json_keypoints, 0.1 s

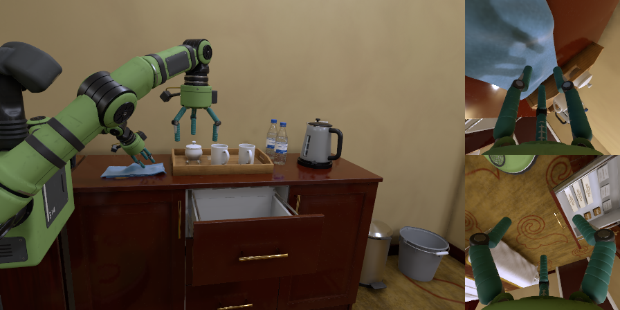R 468 59 482, 0 0 -100, 0 100 0, 102. L 309 550 274, 44 47 -76, -24 88 41, 41. Camera 384 -742 659, 23 94 -26, 97 -22 5
{"right": {"points": [468.2, 59.2, 601.8, 468.3, -1.7, 481.8, 468.2, 120.2, 481.9]}, "left": {"points": [256.7, 493.5, 365.4, 302.2, 577.0, 286.1, 316.6, 523.0, 261.2]}}

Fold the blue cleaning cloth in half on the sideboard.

{"right": {"points": [468.3, 59.3, 601.7, 468.4, -1.6, 481.7, 468.3, 120.3, 481.7]}, "left": {"points": [256.8, 493.6, 372.6, 302.2, 577.0, 293.1, 316.5, 523.0, 268.2]}}
